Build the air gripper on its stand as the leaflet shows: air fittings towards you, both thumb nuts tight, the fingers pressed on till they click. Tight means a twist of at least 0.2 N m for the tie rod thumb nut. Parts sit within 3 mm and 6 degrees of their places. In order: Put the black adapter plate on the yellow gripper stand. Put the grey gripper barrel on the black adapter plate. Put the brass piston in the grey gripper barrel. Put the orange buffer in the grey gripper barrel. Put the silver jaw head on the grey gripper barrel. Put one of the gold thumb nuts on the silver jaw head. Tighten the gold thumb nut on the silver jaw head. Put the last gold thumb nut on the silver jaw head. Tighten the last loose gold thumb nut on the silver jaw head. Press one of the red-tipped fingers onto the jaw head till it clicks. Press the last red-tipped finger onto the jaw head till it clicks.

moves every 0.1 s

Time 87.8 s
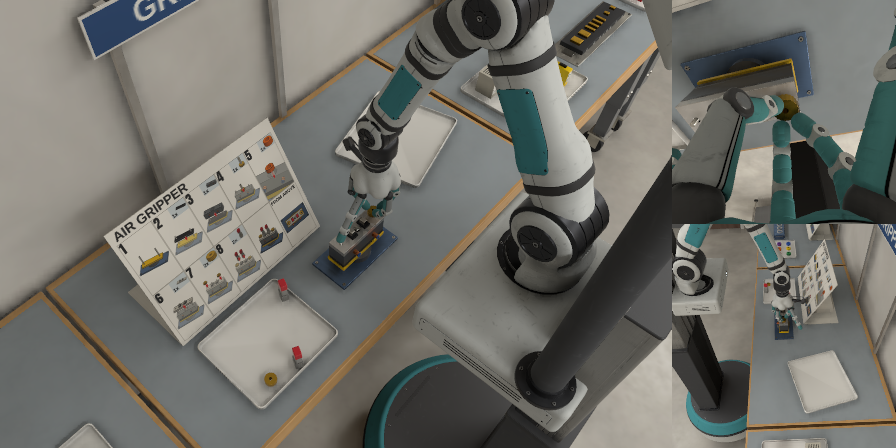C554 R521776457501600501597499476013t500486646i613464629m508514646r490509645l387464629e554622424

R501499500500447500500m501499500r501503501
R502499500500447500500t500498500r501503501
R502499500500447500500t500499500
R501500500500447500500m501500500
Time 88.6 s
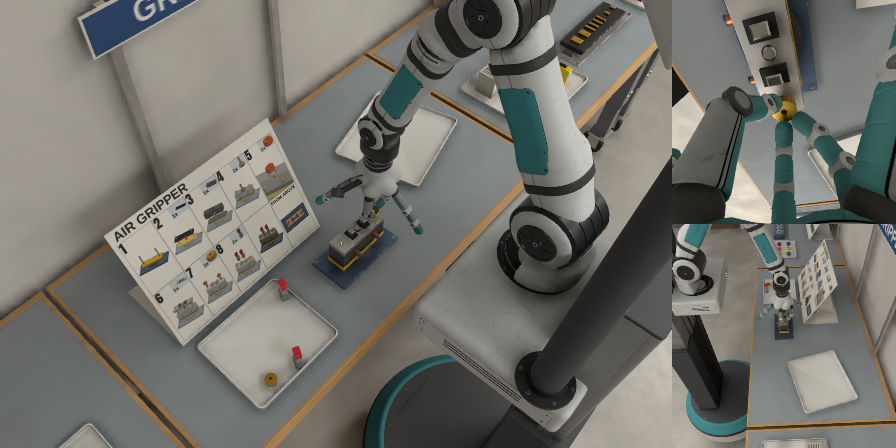C554 R521776457500600501525499597016t500484647i613464629m509513646r491513646l387464629e554622424

R501500500500447500500
R501500500500447500500
R502499500500447500500
R502499500500447500500
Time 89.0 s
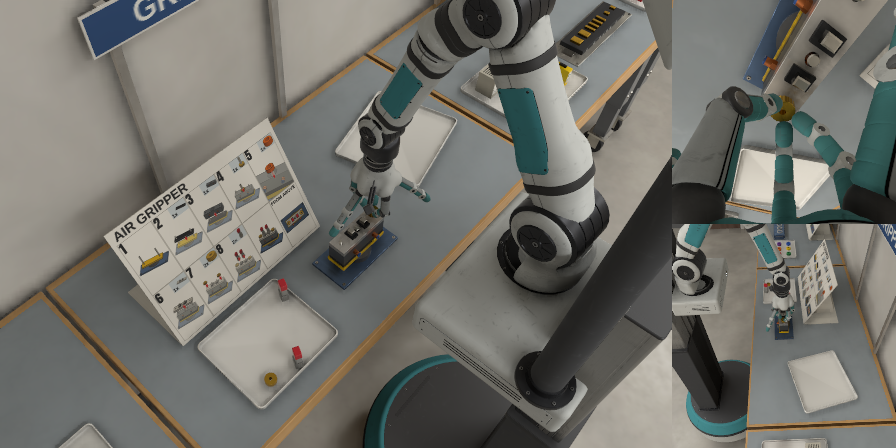C554 R521776457499600500449500586016t500484647i613464629m509513646r491513646l387464629e554622425

R501499500500447500500
R501499500500447500500
R501499499500447500500
R501500499500447500500
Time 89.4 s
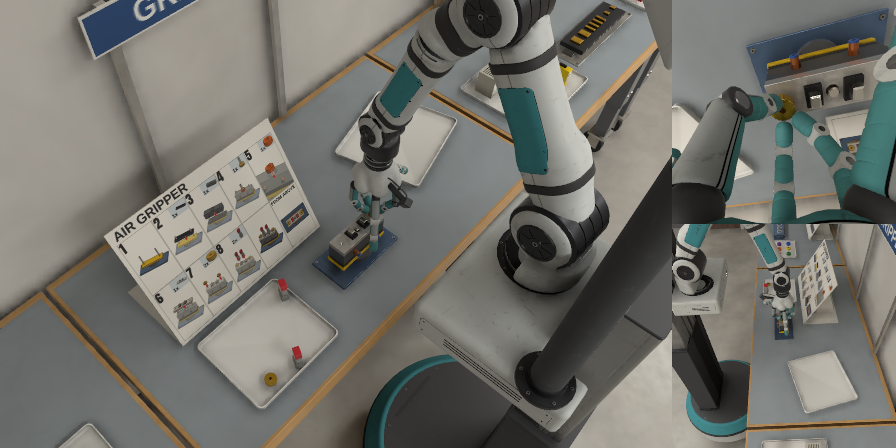C554 R521776457499600499403500525016t500484647i613464629m509513646r491513646l387464629e554622425

R501500500500447500500
R501499500501447500500
R502499500501448500500
R502499500500448500500
